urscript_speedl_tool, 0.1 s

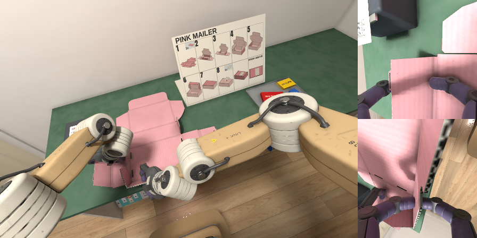R -163 575 134, -57 80 20, 29 42 -86, 0, tips 0 -9 130, 0 5 131. L -332 585 213, -58 81 6, 80 55 24, 35, tips 0 26 130, 0 -26 130. Base. Camera 610, -6 83 56, 100 7 0

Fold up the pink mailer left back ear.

speedl(in_tool([0.000, 0.000, 0.000, -0.01, -0.03, -0.01]), a=5) # right
rq_move(255) # right
set_thumb([0.000, 0.000, 0.000]) # right
set_index([0.000, 0.000, 0.000]) # right
speedl(in_tool([-0.007, -0.006, 0.040, -1.17, 0.01, -0.26]), a=5) # left
rq_move(177) # left
set_thumb([0.000, 0.000, 0.000]) # left
set_index([0.000, 0.000, 0.000]) # left
set_base([0.000, 0.000, 0.00])
